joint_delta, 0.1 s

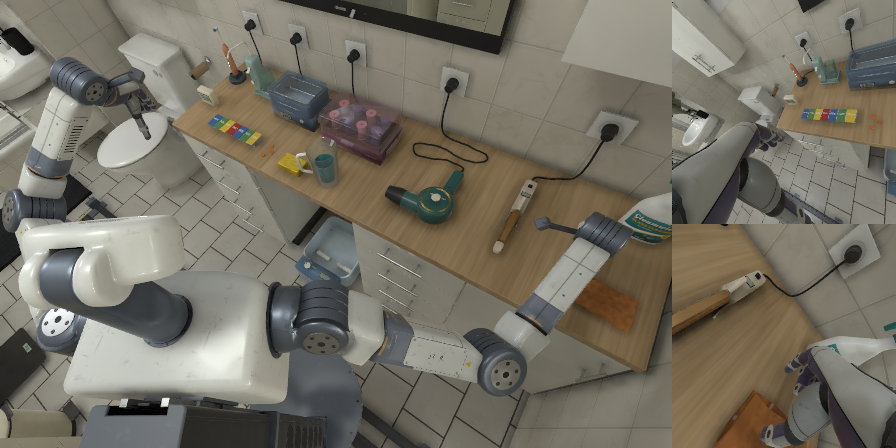R joints -22 58 60 74 46 -78 -18, 273 -818 922, -22 -12 -97, 83 -54 -12, 54, tips 15 0 124, 15 94 125, 7 44 74, -10 40 66, -21 39 59. L joints 90 42 -55 93 59 -104 49, 615 253 1189, 0 0 -100, -98 -21 0, 96, tips 15 12 123, 21 -106 124, 4 -106 125, -13 -107 122, -28 -104 102. Torso joints 686. Base. Camera -94 -319 1756, 52 11 -85, -1 -99 -13

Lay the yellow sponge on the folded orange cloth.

R508450496620497494546499t500500500i500500500m500500500r500500500l500500500 B500500500
